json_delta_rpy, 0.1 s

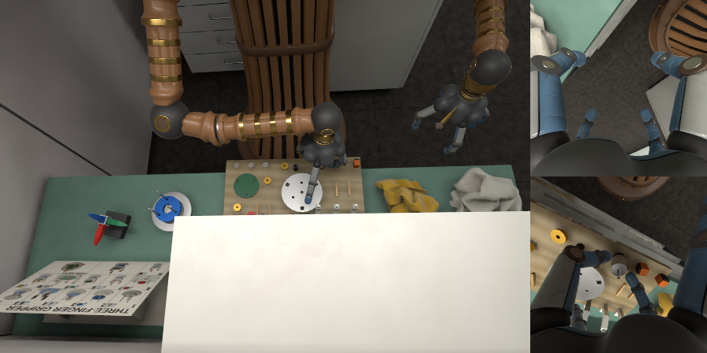R 433 117 61, 0 0 -100, 31 95 0, 46, tips 0 -33 179, 146 0 157, 0 32 178, -145 0 159. L 340 500 109, 0 0 -100, -1 -100 0, 150, tips 0 85 179, 85 0 179, 0 -84 179, -84 0 179. Base. Camera 861 50 1125, -33 -10 -94, -1 99 -10

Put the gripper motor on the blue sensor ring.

{"right": {"grip": 0.22, "thumb": {"thumb_x": 0.0, "thumb_y": 2.9, "thumb_z": 0.0}, "middle": {"middle_x": 0.0, "middle_y": -2.4, "middle_z": -0.1}}}
